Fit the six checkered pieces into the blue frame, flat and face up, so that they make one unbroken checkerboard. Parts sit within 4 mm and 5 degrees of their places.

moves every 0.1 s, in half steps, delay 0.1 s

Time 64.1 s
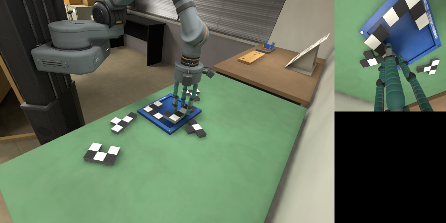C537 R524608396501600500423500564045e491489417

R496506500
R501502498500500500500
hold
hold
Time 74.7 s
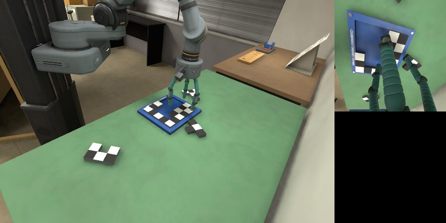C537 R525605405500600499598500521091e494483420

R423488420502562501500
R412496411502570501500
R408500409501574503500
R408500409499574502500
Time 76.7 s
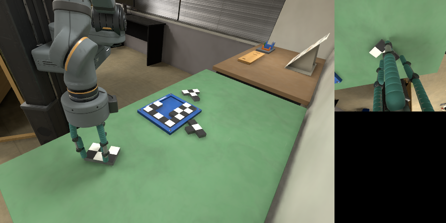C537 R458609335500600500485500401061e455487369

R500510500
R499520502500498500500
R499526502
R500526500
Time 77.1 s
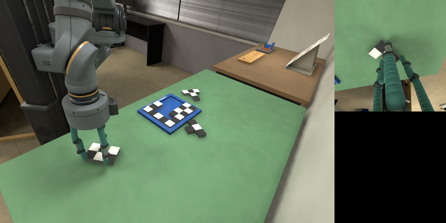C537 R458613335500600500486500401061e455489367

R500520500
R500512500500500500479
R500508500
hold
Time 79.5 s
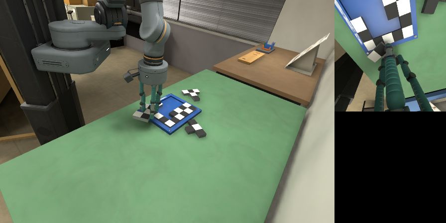C537 R498606392500600500599500485046e480478410

R576498605501418498500
R577500604501418498500
R578502602501418498500
R572504596503424499500
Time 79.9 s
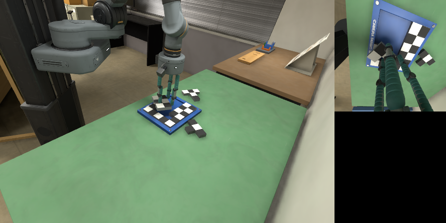C537 R514606415499600499589501546046e489480427

R564508584503434499500
R543512557501456498500
R524514529502476497500
R510510511502490497500
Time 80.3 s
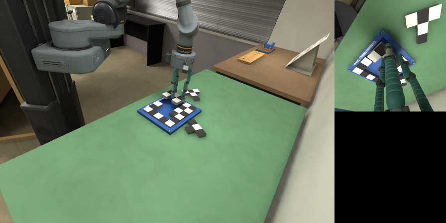C537 R524609429500600500567501574046e495483435

R504506500
hold
hold
hold
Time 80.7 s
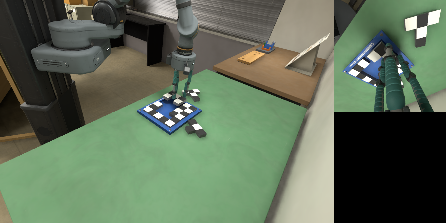C537 R524609429500600500566500575046e495484435

hold
R500502500
R500506500499500502500
R500508500
R500508500
R502508501
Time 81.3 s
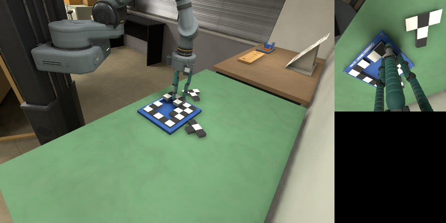C537 R524611429500600500566501575046e497485435

R500508500
R500508500
R500508500
R500508500
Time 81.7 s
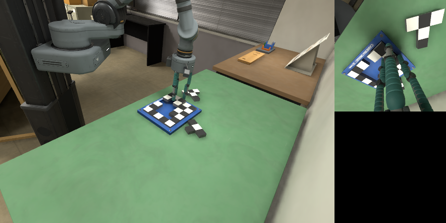C537 R524613429500600500566500575046e498486435

R502508501
R502508501
R502506501500500500514
R500504500500500500508
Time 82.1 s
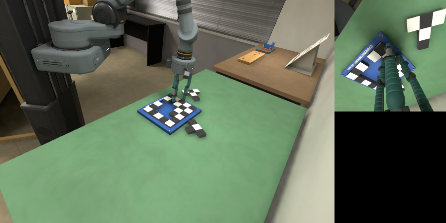C537 R524614429500600500566500575046e499487435

hold
hold
hold
hold
R500490500
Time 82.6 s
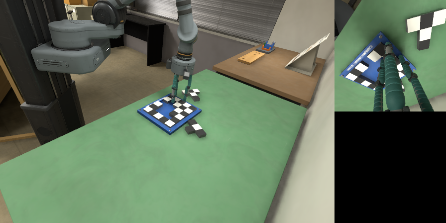C537 R524615429500600500566500575054e499487435

R500480500
R501462494502506501500
R506448483502514501507
R513456456500536500500
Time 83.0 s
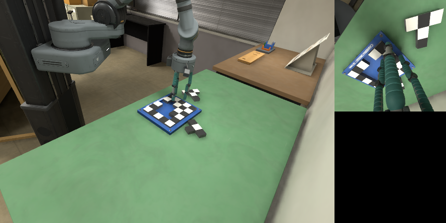C537 R525609428500600500568500573054e495482434

R521474431500560500500
R529490407500578500500e505516447
R533498396500588500500
R533500393500592500500
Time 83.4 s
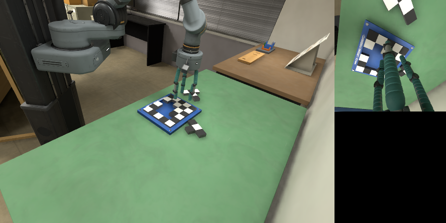C537 R530604412500600500594500534061e495484424

R534502392500590500500
R533508393500588500500
R532516402498584499500
R525522424498566499500
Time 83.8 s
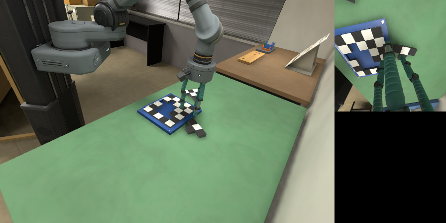C537 R537605390499600501594501467061e500492408

R517524449498544499500
R508518475498522499500
R502510492499508497500
R500504500
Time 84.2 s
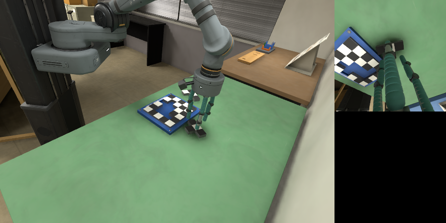C537 R541609380499600501581501441061e502497403

hold
hold
R500510500
R500518500
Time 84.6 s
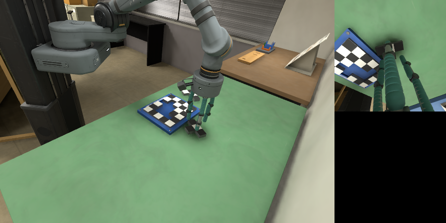C537 R541610380500600501581500441061e502497403

R500522500
R500522500
R500520500
R500512500498498499480
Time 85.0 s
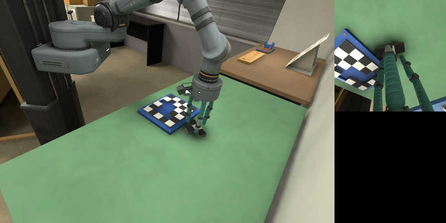C537 R540614380500600501581500441061e504500402

R500508500
R499504502500500500500
hold
hold
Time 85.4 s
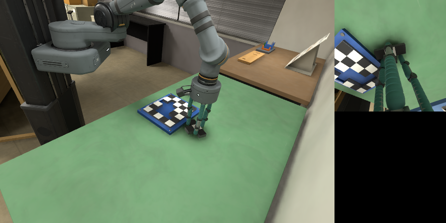C537 R540616380500600500581500442047e504501402

hold
R500500500500500500493
hold
hold
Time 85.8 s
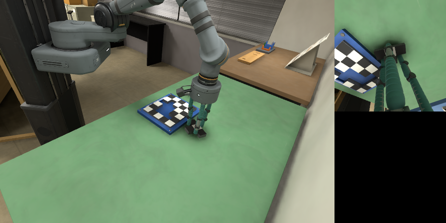C537 R540616380500600500581500442046e504501402

R500492500
R499482502500502500500
R490464513500512500500
R477450530500526500500
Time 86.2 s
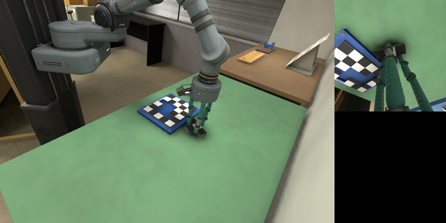C537 R540613381500600500580500440046e502497404

R455456559501550503500e460454558
R434474584501572503500
R422490600501586503500
R418498607501592503500
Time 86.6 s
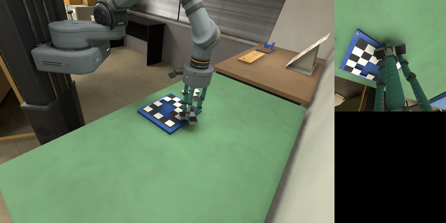C537 R529605394501600500548499412045e492487418

R422506600501588503500
R432510588501578503500
R452514562501554503500
R472514534501530503500
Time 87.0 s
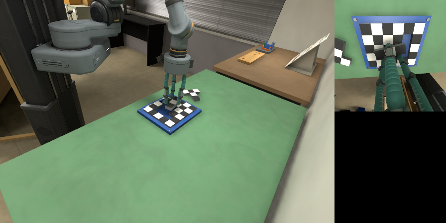C537 R513607414501600500489500401045e484483431

R490512513502514501500
R498506503502504501500
hold
R500500500
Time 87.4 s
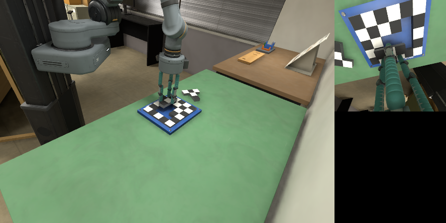C537 R511609417500600500480500402045e484484431

hold
hold
R500502500
R502504501
R502506501
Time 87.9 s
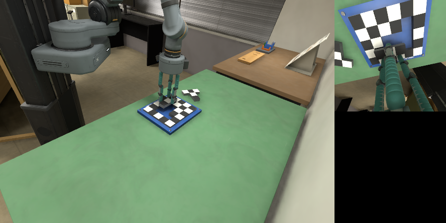C537 R511609417500600500480500402045e484484431

R502506501
R500508500
R500508500
R500508500
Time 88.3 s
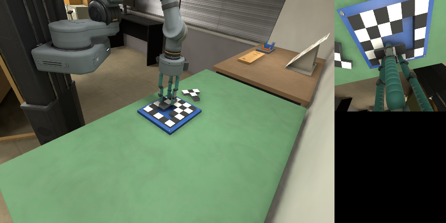C537 R511611417500600500480500402045e485485431

R500508500
R500508500
R500506500
R500504500500502500514
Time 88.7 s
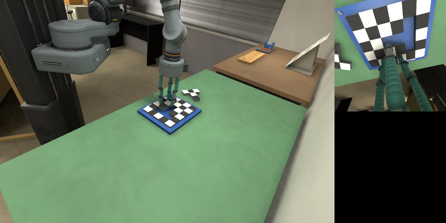C537 R511613417500600500480500402045e486486430

R499502502500502500508
hold
R500500500
hold
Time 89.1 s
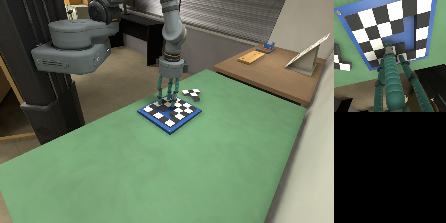C537 R511613417500600500480500402054e486487430

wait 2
R500500500502500504500
R500502500507500507500
R503502499512500512500
R501502498513500513500
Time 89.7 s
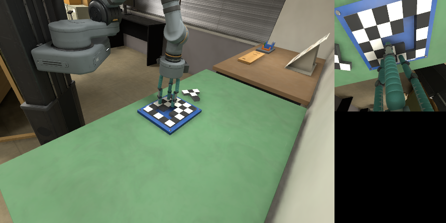C537 R511613417496600503479503402054e489488428

R500500500511500509500
R498500503
R497500505
hold
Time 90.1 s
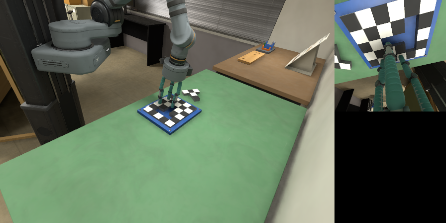C537 R511613418490599509479507402054e491489425

R497500501
hold
R500500500
R501500498
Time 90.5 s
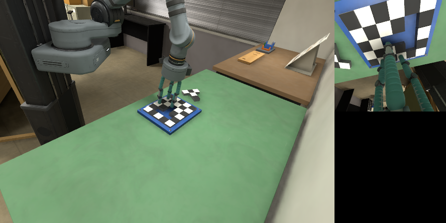C537 R511613418491599509479507402054e491489425

R502498497
hold
hold
hold
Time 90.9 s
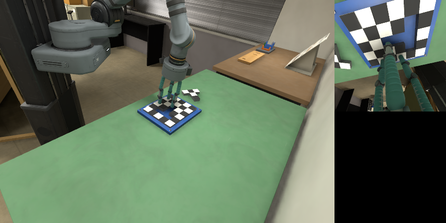C537 R511613417491599509479507402054e491489425

R502494501
R502484501
R504466505500506500500
R511456513498516499508
R528464531497538498500
